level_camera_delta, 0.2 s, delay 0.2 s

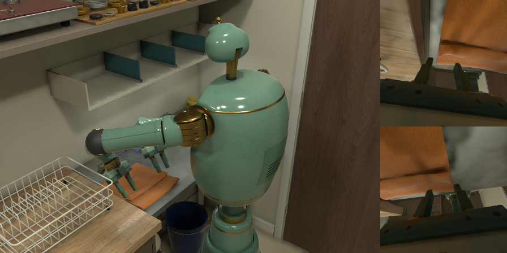R -135 1002 1446, 41 82 -40, 61 8 79, 45. L -265 1002 1273, 49 82 -30, 61 -8 79, 45. Base. Camera 1919, 0 48 88, 100 1 0

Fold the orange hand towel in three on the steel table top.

R484477512511501514500 L483477514511499515500
